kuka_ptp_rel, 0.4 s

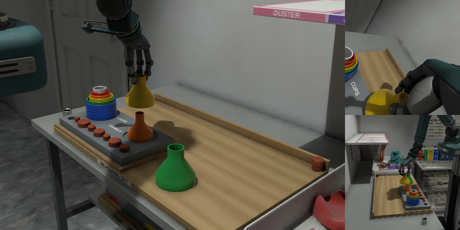R joints -24 40 125 -24 -1, 504 217 201, 3 1 -100, 91 42 3, 20, tips 15 28 124, 21 60 125, 3 65 126. Torso joints 842. Base. Camera -62 -587 477, 61 71 -37, 76 -65 1

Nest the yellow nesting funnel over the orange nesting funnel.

PTP_REL {A1 2.30, A2 1.74, A3 5.56, A4 -7.02, A5 -0.37}
GRIP(4.9)
